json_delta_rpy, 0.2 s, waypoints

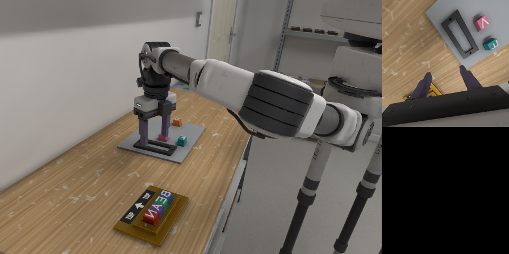R 672 -200 99, 0 0 -100, -84 -54 1, 67. Camera 793 485 463, -28 -86 -43, -96 27 9

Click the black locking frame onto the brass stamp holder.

{"arm": {"position": {"x": -6.0, "y": -33.6, "z": -0.3}, "rotation": {"roll": 0.0, "pitch": -0.3, "yaw": 9.9}}}
